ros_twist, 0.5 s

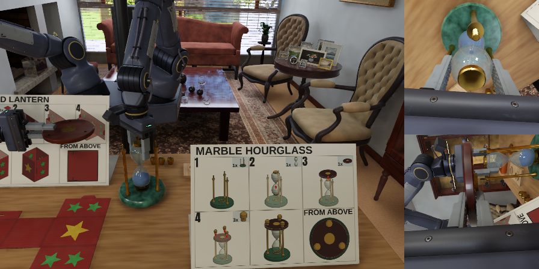R 494 -91 229, -9 100 0, -1 0 -100, 12. L 473 148 158, 0 0 -100, -69 -72 0, 55. Base. Camera 1221 332 615, -89 0 -46, -2 100 3

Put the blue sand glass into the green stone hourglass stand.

right_twist: {linear: {x: 0.000, y: 0.000, z: 0.000}, angular: {x: 0.00, y: 0.00, z: 0.00}}
right_gripper: {position: 0.000}
left_twist: {linear: {x: 0.001, y: 0.001, z: -0.008}, angular: {x: 0.00, y: 0.00, z: 0.00}}
left_gripper: {position: 0.051}
cmd_vel: {linear: {x: 0.000, y: 0.000}, angular: {z: 0.000}}
